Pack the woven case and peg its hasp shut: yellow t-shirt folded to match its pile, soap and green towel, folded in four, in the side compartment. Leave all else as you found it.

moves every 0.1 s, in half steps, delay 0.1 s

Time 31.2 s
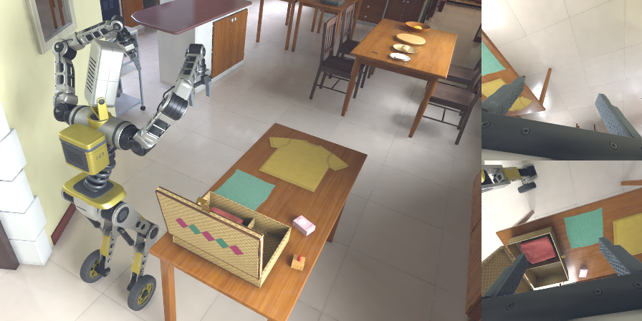C537 R473698617509599494555500584110e453672556 L387694695527595514455500589110e308675679

B515500500
B522500499
B529500499
B535500499
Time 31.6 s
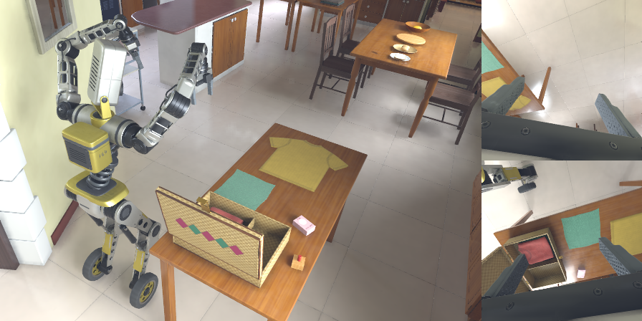C537 R476697622509599495555500584110e456672561 L390694700528595514455500589110e311675684

B540500499
B545500499
B551500499
B555500499
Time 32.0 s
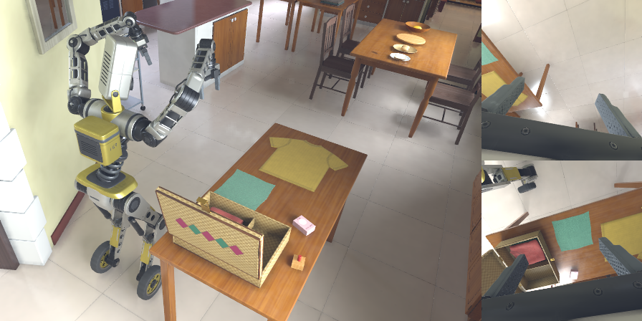C537 R484697637509599495555500583110e464672576 L398694715528595514455500590110e320675699

B559500499
B563500499
B566500499
B568500498
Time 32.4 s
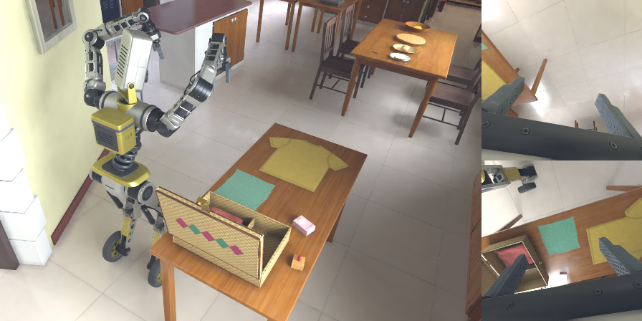C537 R497697659509599495555500583110e476672598 L411694737528595514456500590110e332675722

B570500498
B572500498
B573500499
B573500499
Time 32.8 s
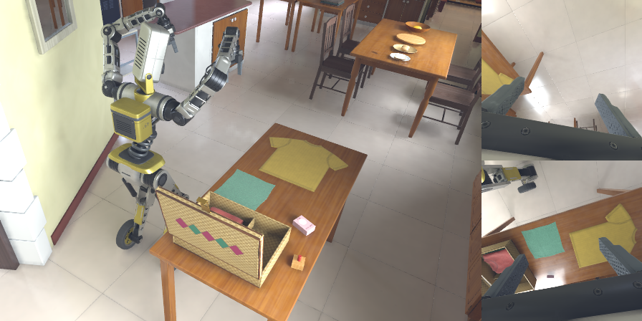C537 R512698685509599494556500583110e491672625 L426694764528595514456500590110e348675749

B572500499
B570500498
B569499498
B567499498
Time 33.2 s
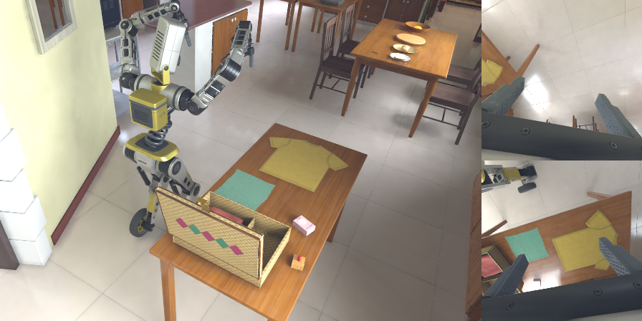C537 R527698713509599494556500583110e506672652 L442694792528595513457500590110e363675777

B564500499
B560500499
B556500499
B552500499
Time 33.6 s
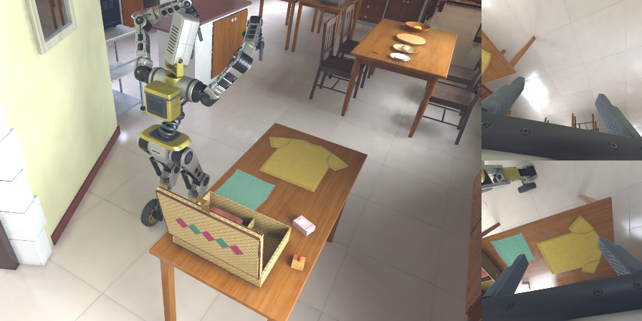C537 R541698737509599494557500582110e520672676 L457694816528595513457500590110e378675802

B547500499
B541500499
B536500499
B530500499
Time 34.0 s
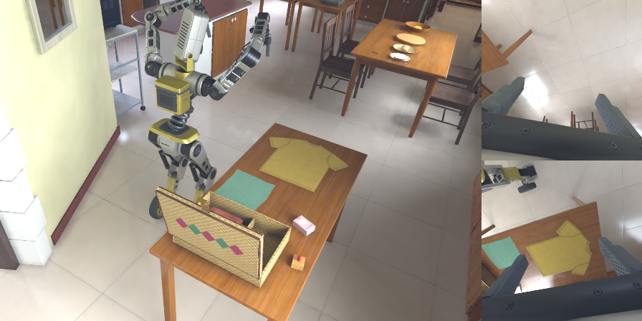C537 R552698755508599494557500582110e530672694 L468695834528595513457500590110e388675820

B524500500
B517500500
B510500500
B504500500
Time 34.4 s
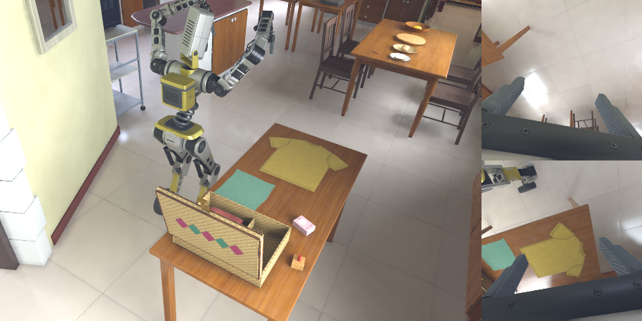C537 R557698764508599494557500582110e536672703 L473695844528595513457500590110e394675830

hold
hold
hold
hold
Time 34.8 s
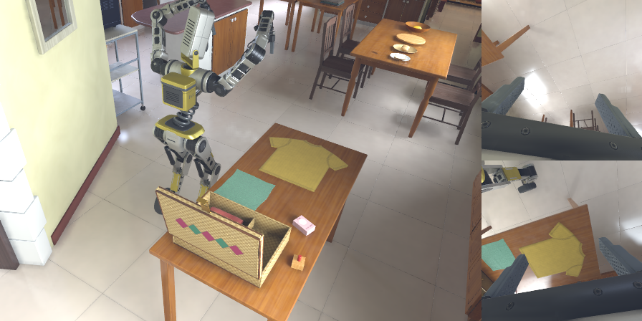C537 R558698765509599494557500582110e536672704 L473694844528595513457500590110e394675830

hold
B500500497
B501500491
B503500483
B504500476
B505500470
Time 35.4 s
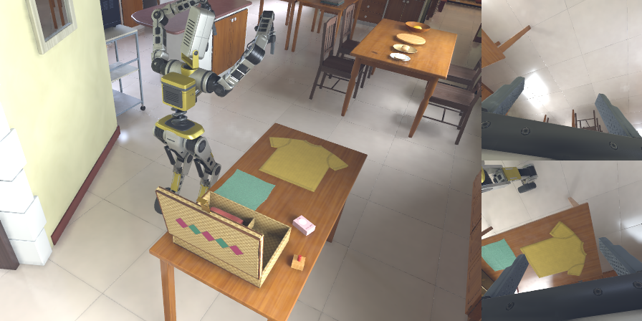C537 R558697762508599494559500581110e535672702 L476694844528595513460500592110e397675832

R500500498 B506500464
L502500498 B507500458
B507499452
B508499447
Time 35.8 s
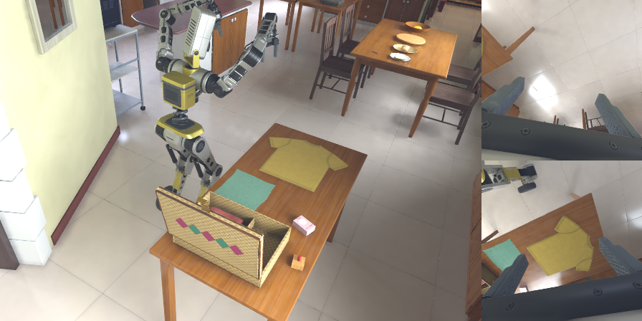C537 R561697752508599493567500574110e532672694 L488694842529595509470500595110e408675839

R500500498 B509500442
B510500437
B511499432
B512499428
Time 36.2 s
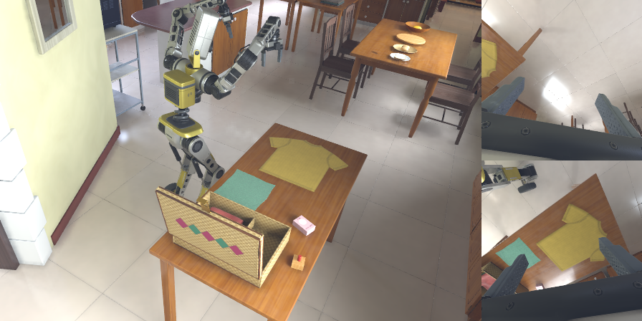C537 R562697734506599492579500561110e524672683 L507694836530595504487500599110e427675847

L502500498 B512499425
B512499423
B512499420
R500500498 B513499418
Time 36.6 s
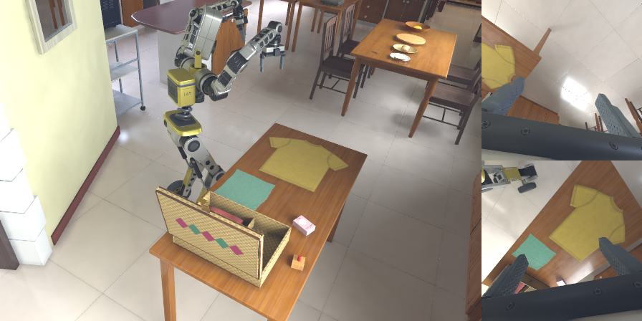C537 R560698712504599491591500542110e511673670 L529694823531595497509500600110e454675852

B513499417
B513499416
B513499416
B513499416
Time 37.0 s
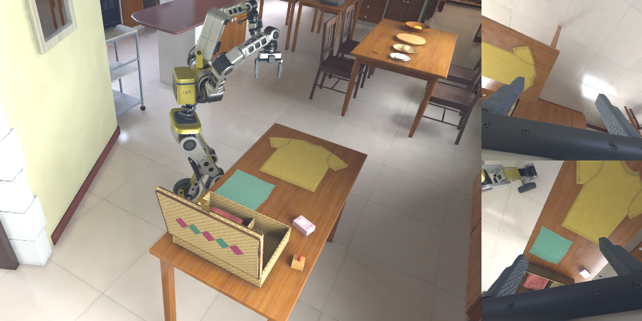C537 R552698688502599490598500517110e494673660 L550694804529595490534500594110e484675850

B513499417
B513499419
B513499421
B512499423
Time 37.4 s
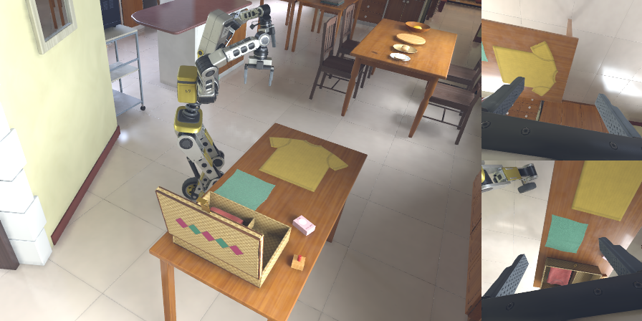C537 R538698667499599490600500492110e475673655 L565694780525595483557500582110e513675841

B511499426
B511500430
B510500434
B510499439
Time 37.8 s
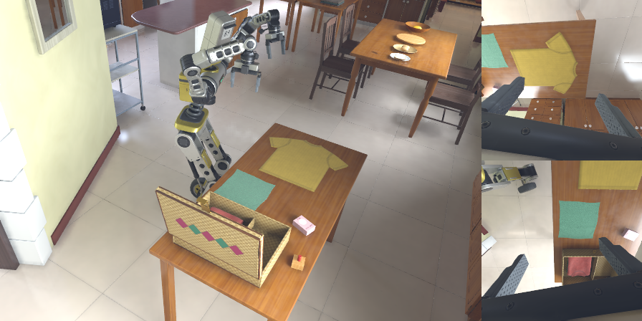C537 R521698652497599490595500470110e457673654 L572694755521595478574500568110e536675827

B509499444
B508500449
L500500502 B507500454
B506500460
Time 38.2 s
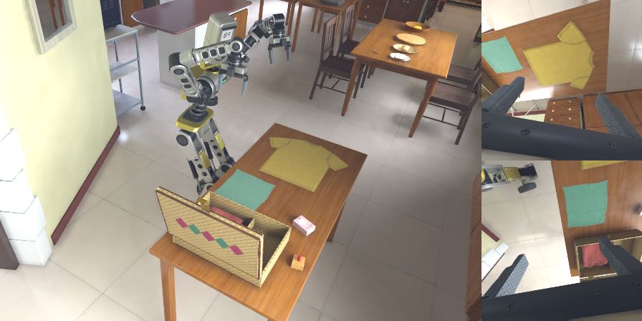C537 R506698643496599491589500454110e443673656 L575694736517595474584500554110e551675813

R502500500 B505500467
B504500473
B503500480
B502500486
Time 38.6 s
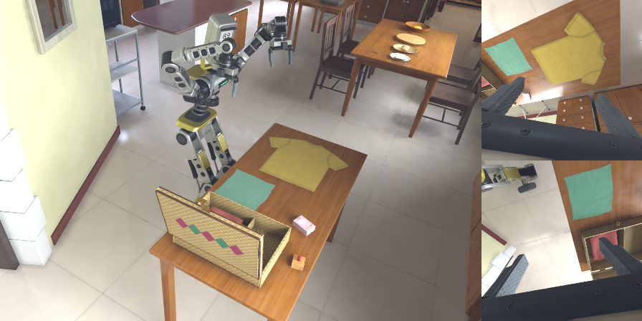C537 R497698639495599491583500445110e435672659 L575694724514595473590500544110e559675803

R502500500 L502500502 B501500493
B503500498
B507500501
B509500501
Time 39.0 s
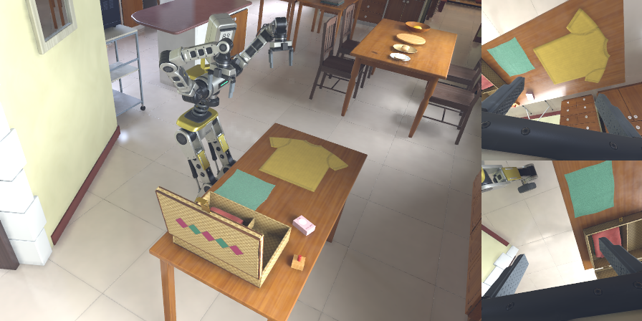C537 R494698638494599491582500442110e434672660 L575694722513595472591500542110e561675801

hold
hold
hold
hold
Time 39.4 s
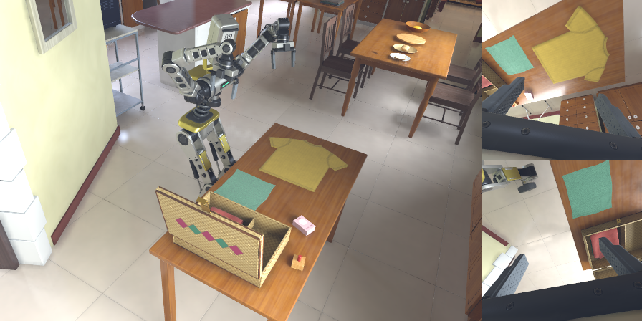C537 R497698637494599492582500443110e436672658 L577695721513595472591500542110e563675800

hold
R500500500 L500500500
hold
hold
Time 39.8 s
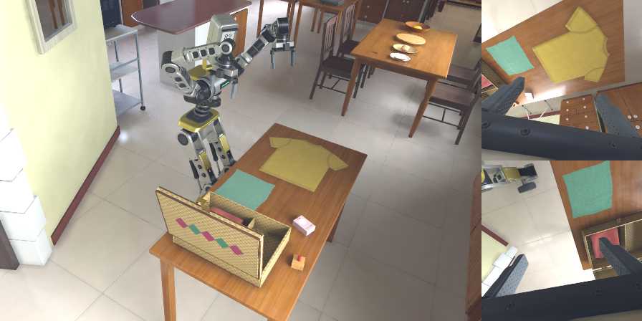C537 R497698637494599491582500443110e436672659 L577694721513595472591500542110e563675800

hold
hold
R498500498500502500500
R494502494500506498500
R488506489500512496500
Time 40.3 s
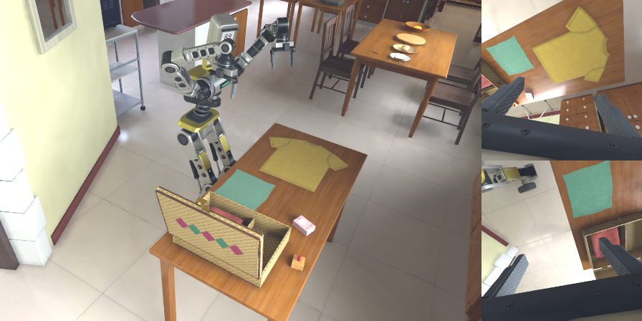C537 R496698637494599492581500442110e436672659 L577694721513595472591500542110e563675800

R483508483500520492500
R479512479502526490500
R475516475504530490500e471526485
R471522469505536488500e467532483
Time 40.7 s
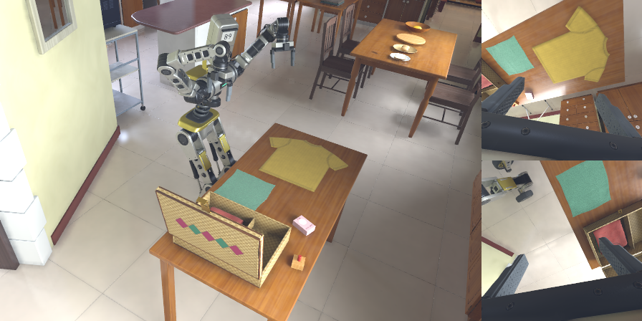C537 R492700633499600493571496429110e432675658 L577694721513595472591500542110e563675800

R469528467505542486500e463536482
R469534467507546486500e461542480
R471540467509548486500e461548478
R475548467513550487500e463554476
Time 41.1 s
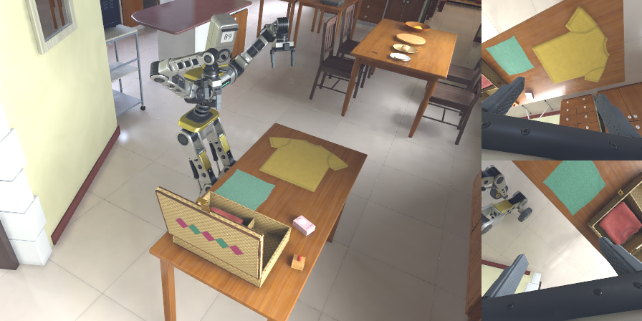C537 R486706626508600497544494410110e424683654 L577694721513595472591500542110e563675800

R481556469515552485500e465562472
R489562472517554485500e471568471
R501566476521554487500e479572469
R515570483522552489500e489574466
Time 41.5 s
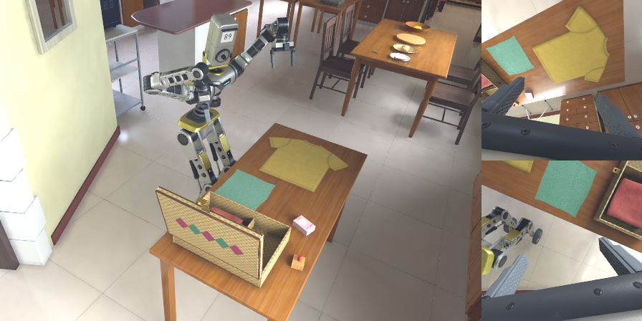C537 R482719619519598504505503400110e416697648 L577694721513595472591500542110e563675800

R528572489522550491500e498578462
R542572498524550491500e510578460
R556568508526548493500e520578461
R569564517526544495500e534574459
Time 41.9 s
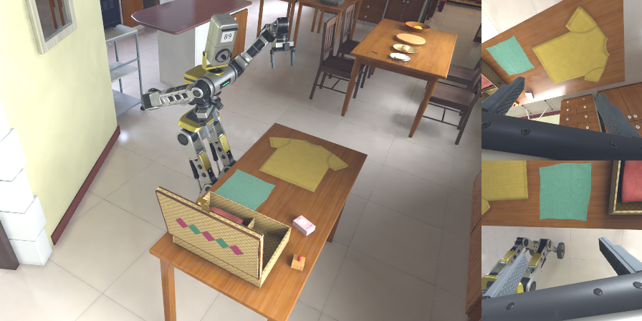C537 R490735617530595512468522408110e415714640 L577694721513595472591500542110e563675800

R581562526528542499500e546568458
R591562532530544503500
R598560538532544507500e568552463 Le500500502
R600560544534542511500e576544465
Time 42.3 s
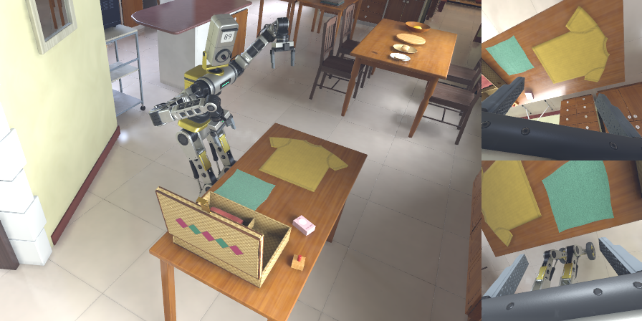C537 R508749623535591522441539430110e425729631 L577694721513595472591500542110e563675800

R602554552529540515500e583530470
R599556560527540519500e587522476
R593556562523540523500e587512482
R581560560519540527500e585504488
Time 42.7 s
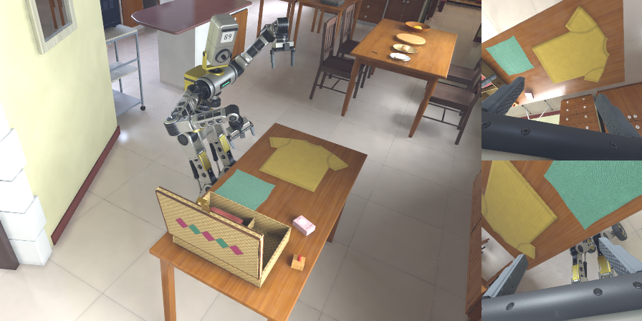C537 R530761635531590532419542460110e443736624 L577694721513595472591500542110e563675800

R572562553515540529500e580498493
R562564549511538528500e578498499
R554562546505538528500e574492503 Le502498502
R544562542499536528500e570486505
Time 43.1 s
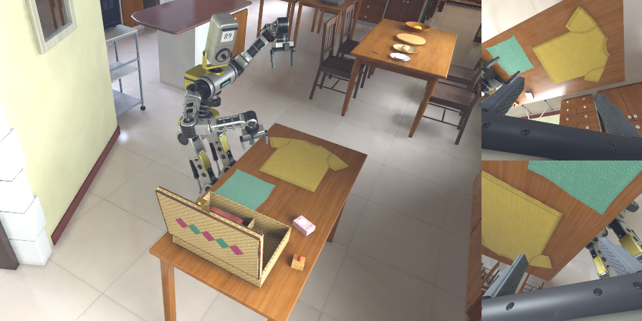C537 R545774647520592533404525490110e461737622 L577694721513595472591500542110e563675800

R538556536495536526500e568486509
R533550529491534524500e564480511
R527548521489532520500e558478513
R521544513487530517500e549478514 Le500502500
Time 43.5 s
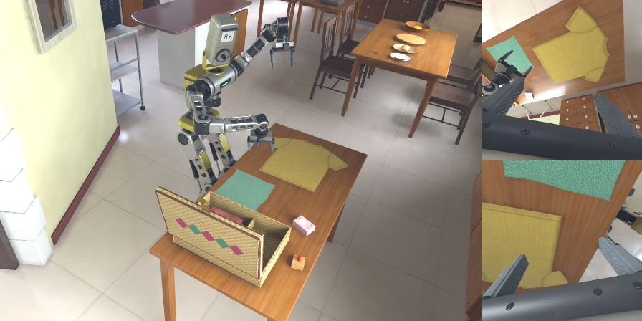C537 R553787654509596525401506515110e476733624 L577695721513595472591500542110e563675800

R518538509485530513500e547476516
R516532505483526511500e541480516
R512526499484524509500e535480516
R510524494486520507500e531478515
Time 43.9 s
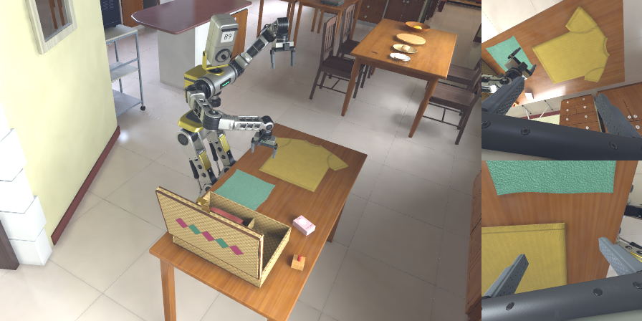C537 R557795656503599512406499535110e487728627 L577694721513595472591500542110e563675800

R508518494488518505500e525482513
R506514494488514503500e520486511
R504512494490512502500e516492509
R504508494492508502500e510492506
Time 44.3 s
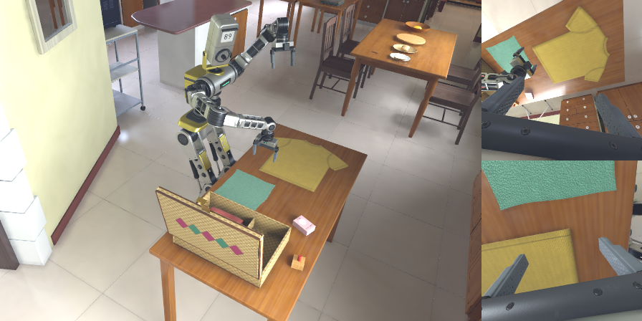C537 R559799654500600503412499547110e493725630 L577694721513595472591500542110e563675800

R502504496496504502500e506494504
hold
hold
L500528506501464512460
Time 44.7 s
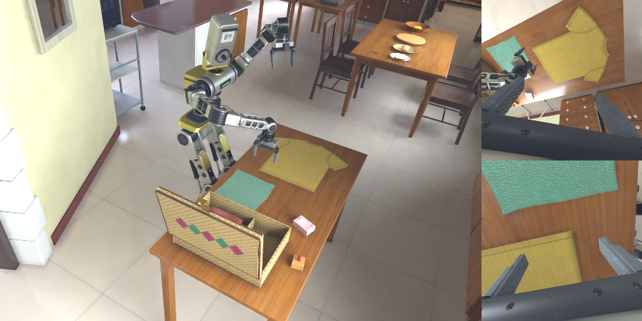C537 R559800654500600500413500550110e494724631 L577694721513595472591500542110e563675800

L501556512503426522460e498498510
L503566514505414526460e496496508
L503564514505414524468e498498504
L505564516507414522500e498500502
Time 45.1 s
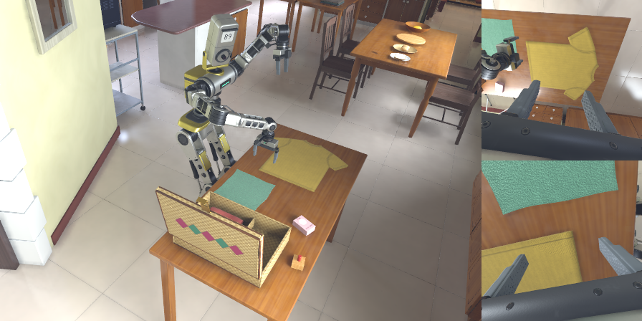C537 R559799654500600500413500550110e494723631 L577706723510598481557510581051e563675801

L505564516507414520500e498498500
L503562516509414518500e496496498
L503562516509414516500e504502494
L503564514511414513500e512508491
